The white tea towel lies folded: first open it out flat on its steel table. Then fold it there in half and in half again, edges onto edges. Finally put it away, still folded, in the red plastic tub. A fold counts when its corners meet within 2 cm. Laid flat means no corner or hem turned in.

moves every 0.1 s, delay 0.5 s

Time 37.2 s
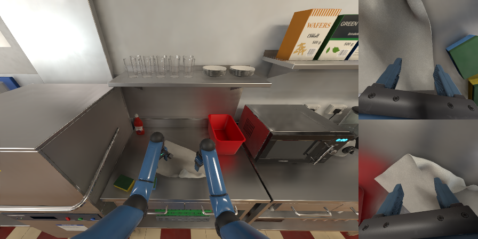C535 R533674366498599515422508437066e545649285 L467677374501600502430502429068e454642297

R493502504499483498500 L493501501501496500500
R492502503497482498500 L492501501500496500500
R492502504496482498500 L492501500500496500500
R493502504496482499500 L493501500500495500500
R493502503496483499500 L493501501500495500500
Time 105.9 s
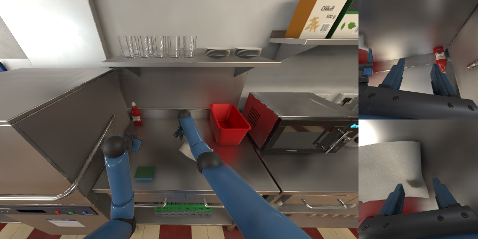C535 R511656405508599511415502553061e528604322 L442616367499564577407472522056e443650286

R500504500
hold
hold
R500502500500500500491
hold
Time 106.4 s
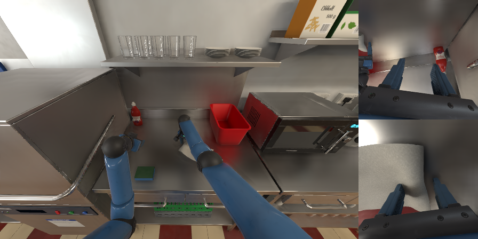C535 R511665405509599509415503553061e528603322 L442616367499564577407472522056e443650286

hold
hold
hold
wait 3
R500502500500500501490
R502502499499500500490
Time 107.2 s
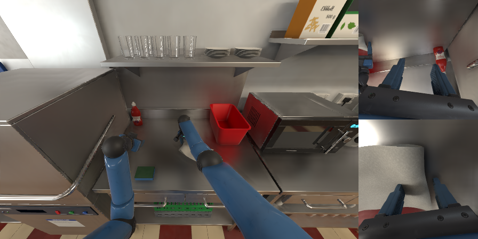C535 R512665405510599509415503553061e528603323 L442616367499564577407472522056e443650286

R503502498498500500490
R504502497498500500490
R505502497499500500490
R505501497
R505501497
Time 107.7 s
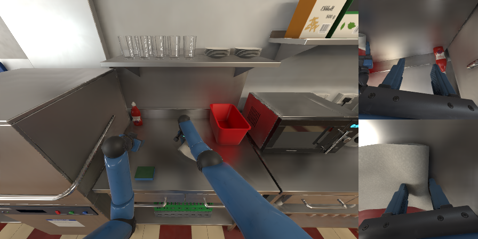C535 R512665405509599509415503553043e528603323 L442616367499564577407472522056e443650286

R504501497
R504501497
R504501497
R504501498499500500490
R504501498499500500490
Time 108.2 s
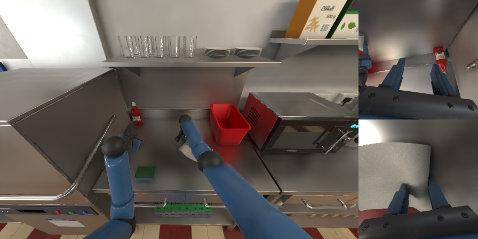C535 R514665403510599507415505553043e529604322 L442616367499564577407472522056e443650286

R504501497500500500490
R504501497500500500490
R504501497500500500490
R503501498500500500490
R502502499500500500490
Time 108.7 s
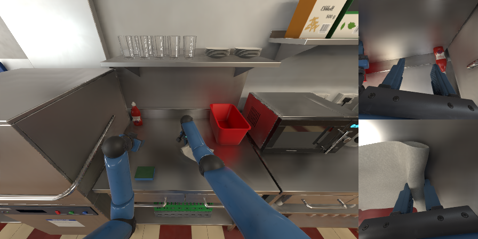C535 R516665402510599506415505553025e530607321 L442616367499564577407472522056e443650286

hold
hold
R502491499
R504480498
R505476497
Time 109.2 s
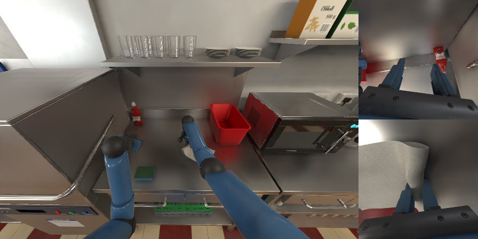C535 R517665401510599507415505553021e531611320 L442616367499564577407472522056e443650286

R504476497500501499491
R504475498500500499491
R503476498500500500500
R502485498
hold
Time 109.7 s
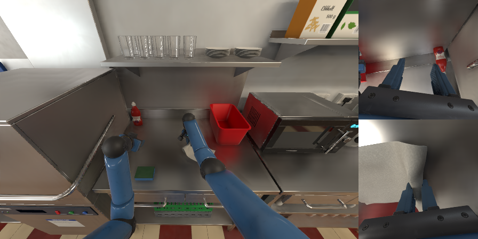C535 R518659400510599507415505553018e532611320 L442616367499564577407472522056e443650286

hold
hold
hold
hold
R506486496506500501500
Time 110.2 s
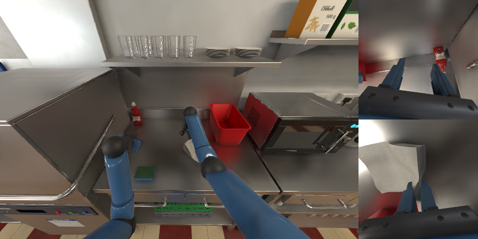C535 R520649399510599507415505553016e532610320 L442616367499564577407472522056e443650286

R512474493512500503500
R513475491513500503500
R510481493512500502500
R508484495511500501500
R507485495511500501500
R507482495511498500500
R508479495511496499500
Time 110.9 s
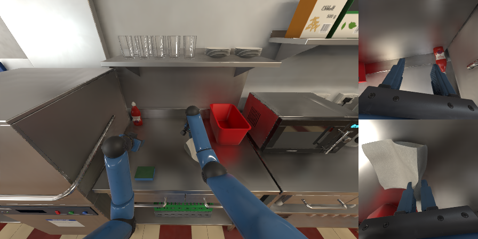C535 R523643398508598516415498553016e534617317 L442617367499564577407472522056e443650286

R506479496510494498500
R504483498507492497500
R502484499504491497500
R501484499503491497500
R501485499504491497500
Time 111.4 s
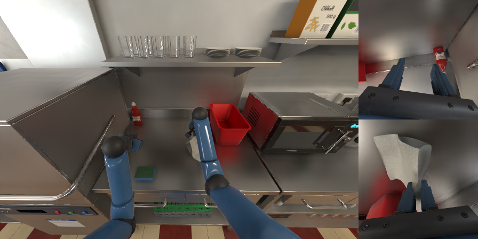C535 R527633395505593538415485550016e537627310 L442616367499564577407472522056e443650286

R502485499505491497500
R502484499505491498500
R502484498506491499500
R502485498507491499500
R501486499508491499500
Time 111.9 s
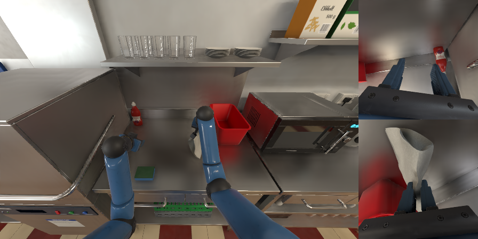C535 R529623393503587549408483535016e538629309 L442616367499564577407472522056e443650286

R501490500506494500500
hold
hold
hold
hold
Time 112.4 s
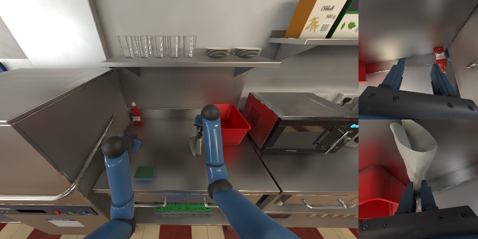C535 R530615393497581559403484516016e540630309 L442616367499564577407472522056e443650286

hold
hold
hold
hold
hold
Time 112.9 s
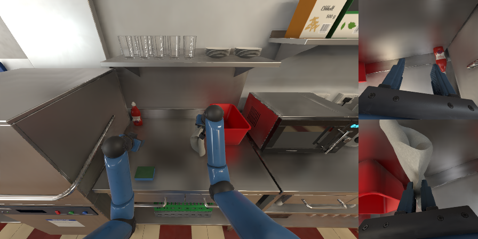C535 R530612393494578563402484510016e541631308 L442616367499564577407472522056e443650286

hold
hold
hold
hold
hold
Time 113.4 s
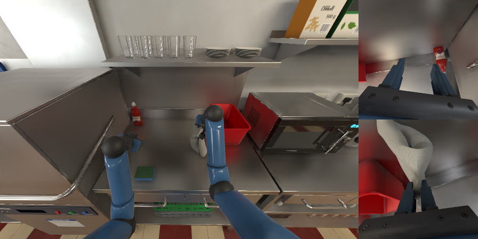C535 R530612393494578563402484510016e541631308 L442616367499564577407472522056e443650286

hold
hold
hold
hold
hold
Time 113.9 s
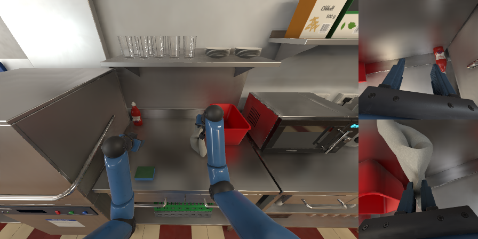C535 R530612393494578563402484510016e541630308 L442616367499564577407472522056e443650286

hold
hold
hold
hold
hold
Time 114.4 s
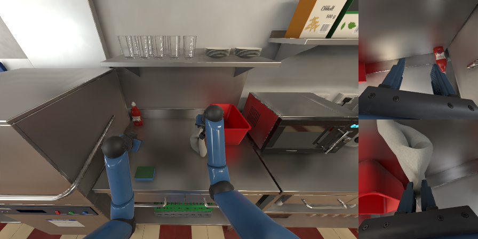C535 R530612393494578563402484510016e541630308 L442616367499564577407472522056e443650286

R502492501501496494500 L501499500500502500500
R503484503503491488500 L502499500500504500500
R504481504503489486500 L502500500500505500500
R504482504503490486500 L502500499500505500500
R504482503504490486500 L502500499500504500500
R504481503504490486500 L502500500500504500500
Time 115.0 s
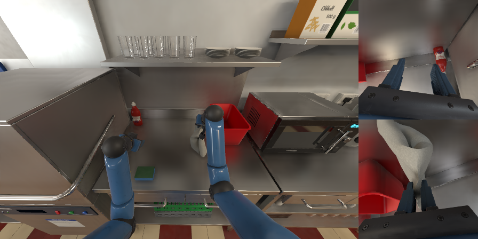C535 R530612393494578563402484510016e541630308 L442616367499564577407472522056e443650286

R505481504503490487500 L502499500500505500500
R506482505503490487500 L502499500500505500500
R506482506503489486500 L502500500500505500500
R507482507502489486500 L502500500500504500500
R509481509500489487500 L502500499500504500500
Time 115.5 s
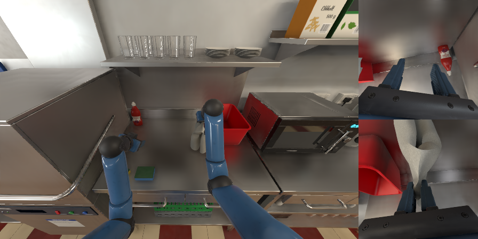C535 R533603395501575567401509491016e540626312 L443616367505564577409472530056e442650286

R511481510499488488500 L503500499500505500500
R512480510498488488500 L503500500500505500500
R512480511498488488500 L503499500500505500500
R512480512499488488500 L502499500500505500500
R513480512499488487500 L501500500500505500500
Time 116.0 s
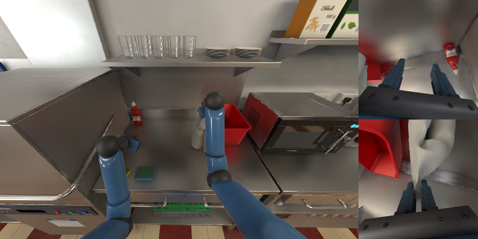C535 R536593398506570571410535473016e539620316 L444616367512564576412472538056e440650287

R514481513498488487500 L502500499500505500500
R517483516498489488500 L503499499500505500500
R522487520499489488500 L503499500500505500500
R526490525499488488500 L503500500500506500500
R530492529499488489500 L503500500500506500500
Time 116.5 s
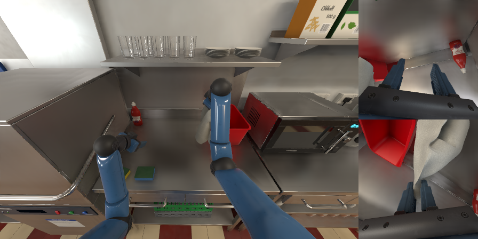C535 R542582404506571570430553452016e543609323 L446616367519564574416472546056e439649287

R533494531499488489500 L502499500500506500500
R533496531500489488500 L502499500500506500500
R532497530501489489500 L503500499500506500500
R530500528502490492500 L502500499500505499500
R529504526504492495500 L502500500501504500500
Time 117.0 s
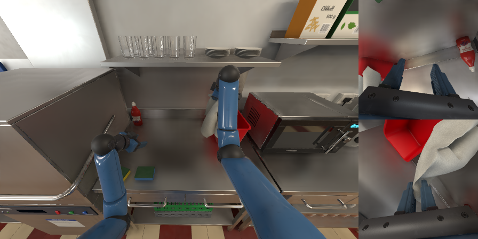C535 R553574415507572569457565437016e550597328 L447616367527564572421472555056e437649288

R527508526505493496500 L502499500501504500500
R526509526505494497500 L503499499500504500500
R526510525505494497500 L502500499501504500500
R525509523505494497500 L501500500501503500500
R515505514
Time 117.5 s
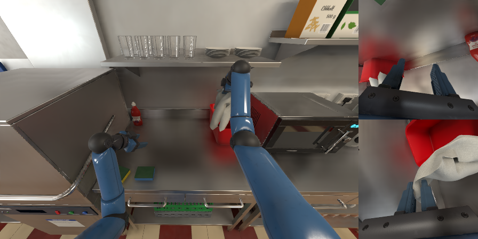C535 R571573432507571570485570430016e561583330 L448616367535564569427472563056e435648288

R505501504502499500500 L500499499500501500500
L500500499
hold
hold
hold
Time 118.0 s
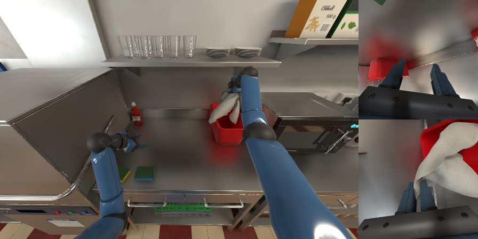C535 R585578446502565576499576435014e570573330 L449616367539563567432471567056e434648288

hold
hold
hold
hold
hold
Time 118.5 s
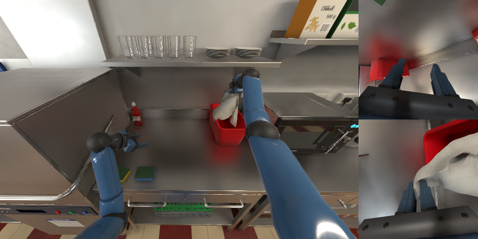C535 R587578447501564577499577436014e571572330 L450616367540563567433471568056e434648288

hold
hold
hold
hold
hold
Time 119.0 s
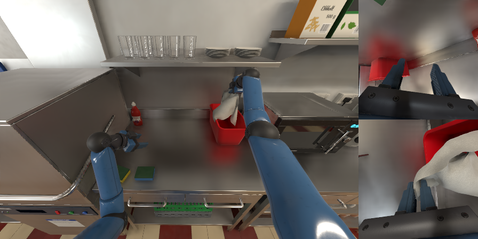C535 R587579447501564577499577436014e571572330 L450616367540563567433471568056e434648288

hold
hold
hold
hold
hold
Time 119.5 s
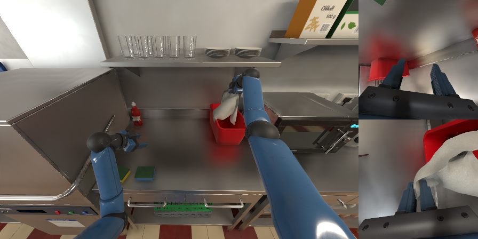C535 R587579447501564577499577436014e571572330 L450616367540563567433471568056e434648288

hold
hold
hold
hold
hold
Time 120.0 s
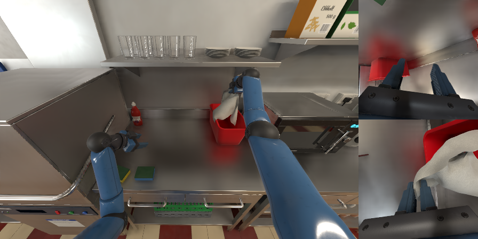C535 R587579447501564577499577436014e571572330 L450616367540563567433471568056e434648288

hold
hold
hold
hold
hold
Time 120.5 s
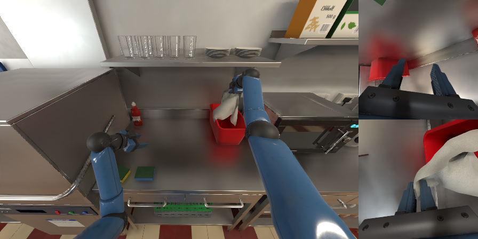C535 R587579447501564577499577436014e571572330 L450616367540563567433471568056e434648288

hold
hold
hold
R500496490
R500493479
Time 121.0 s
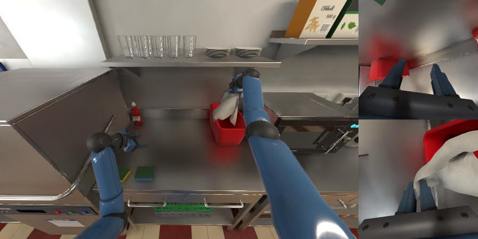C535 R587579447501564577499577436014e571572330 L450616367540563567433471568056e434648288

R500493475
R500492476
R501491477499500500500
R501490478
R500487481
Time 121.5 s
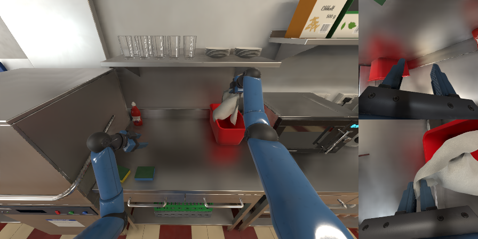C535 R587577444501564577499577436014e571575330 L450616367540563567433471568056e434648288

R500485484
R500482485
R500481486
R500481487
R499482488
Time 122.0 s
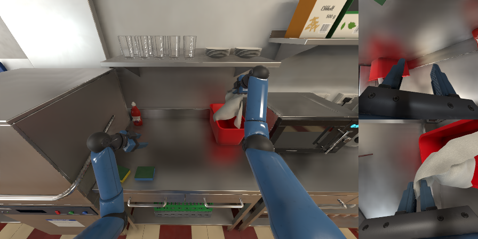C535 R587573432501564577500577436014e572587328 L450616367540563567433471568056e434648289

R499489492
R500496497
hold
hold
hold
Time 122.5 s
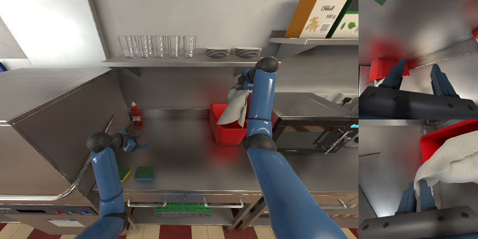C535 R587563424501564577500577436014e573586328 L450616367540563567433471568056e434648289

hold
hold
hold
hold
hold
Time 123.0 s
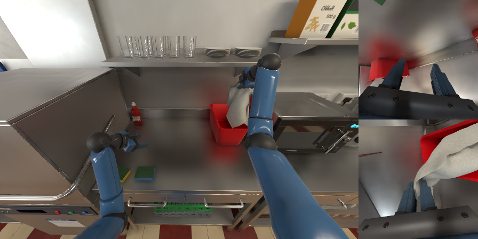C535 R586561423501564577499577436014e573585328 L450616367540563567433471568056e434648288

R498498489
R495497478
R494497474
R494497476
R496498485
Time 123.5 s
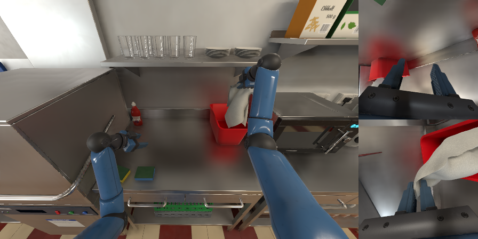C535 R586561423501564577499577436014e573585328 L450616367540563567433471568056e434648288

hold
hold
hold
hold
R500498499 L500498499
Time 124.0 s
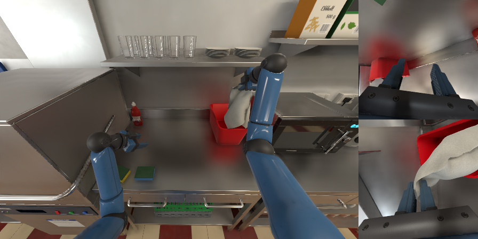C535 R584560412501564577500577436014e573590327 L450616367540563567433471568056e434648289

R500493499e500494500 L500493499e500494500
R500486499e500486500 L500486500e500486499
R500479499e500480500 L499479500e500480500
R500474499e500476501 L499475499e499477503
R500473499e500475501 L500474499e499477504
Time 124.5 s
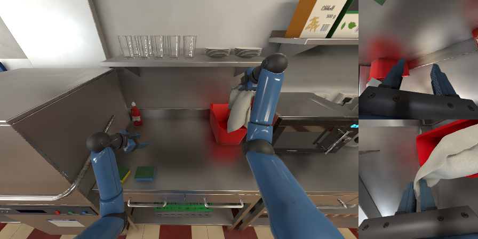C535 R584560411501564577500577436014e573591327 L450616367540563567433471568056e434648288

R500478500e500478500 L500477500e500479501
R500480500e500480500 L500479500e500480500
R500479500e500480500 L500479500e500480500
R500480500e500480500 L500480500e500480499
R500479499e500480500 L500479499e500480499
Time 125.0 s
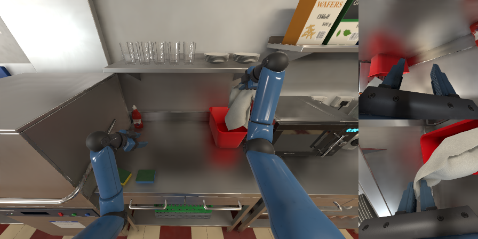C535 R584558411501564577500577436014e573591327 L449615367540563567433471568056e434649289

R500480499e500481500 L500480499e501481499
R500484499e500485499 L500484500e501483496
R500492500e500492499 L500492500e501489494
R500498500
hold
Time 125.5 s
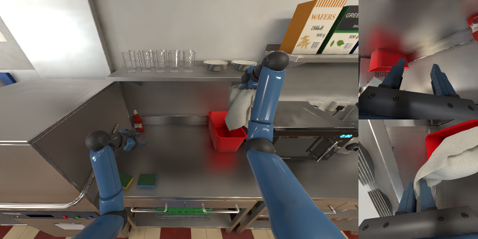C535 R584558411501564577499577436014e573590327 L449615367540563567433471568056e434648290

hold
hold
hold
hold
hold
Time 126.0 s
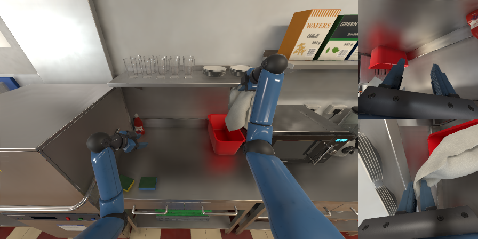C535 R584560411501564577500577436014e573591327 L449617367540563567433471568056e434648288

hold
hold
hold
hold
hold
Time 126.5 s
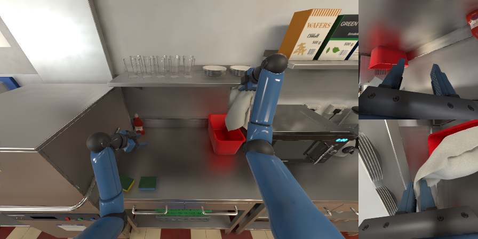C535 R584560411501564577500577436014e573591327 L449616367540563567433471568056e434648288

hold
hold
hold
hold
hold
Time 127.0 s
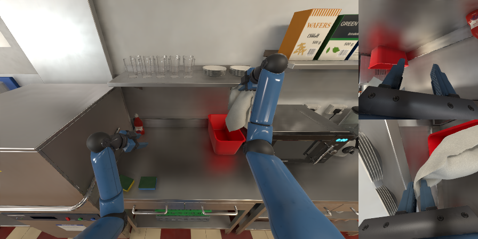C535 R584560411501564577500577436014e573591327 L449616367540563567433471568056e434648288

hold
hold
hold
hold
hold
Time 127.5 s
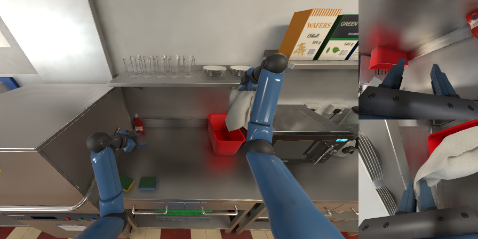C535 R584560411501564577500577436014e573591327 L449616367540563567433471568056e434648288

hold
hold
hold
hold
hold
